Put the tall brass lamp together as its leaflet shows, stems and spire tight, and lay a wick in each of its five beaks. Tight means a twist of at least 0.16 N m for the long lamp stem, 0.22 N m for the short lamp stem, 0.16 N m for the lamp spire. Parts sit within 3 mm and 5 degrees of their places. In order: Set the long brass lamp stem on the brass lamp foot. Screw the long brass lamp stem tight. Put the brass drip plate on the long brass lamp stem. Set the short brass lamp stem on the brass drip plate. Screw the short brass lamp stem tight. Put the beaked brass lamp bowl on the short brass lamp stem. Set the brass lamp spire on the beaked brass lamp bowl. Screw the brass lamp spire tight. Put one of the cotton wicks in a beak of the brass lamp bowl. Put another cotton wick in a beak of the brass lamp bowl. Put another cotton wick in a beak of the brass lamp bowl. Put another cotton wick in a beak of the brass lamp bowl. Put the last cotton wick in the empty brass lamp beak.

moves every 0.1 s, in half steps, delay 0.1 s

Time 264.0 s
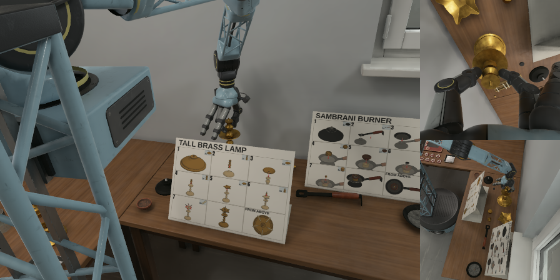C530 R506649534500600499432499427034t500471676i530624657m500528678r470624657e514502448

Rt500502499m500497499
Rt500505498i500496503m500492497r500496504
Rt500507497i500493506m500488496r500493506
Rt500508497i500492506m500488496r500493506
Rt500508497i500492506m500488496r500492506
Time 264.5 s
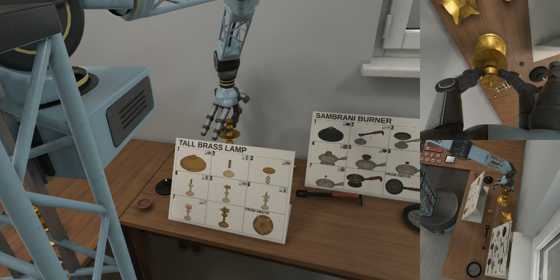C530 R506649534500600499432499427031t500472676i530619661m500527678r470620661e514502448

Ri500492506r500492506
Rt500508498i500492505r500492506
Ri500492505r500492505
Ri500492505r500492505
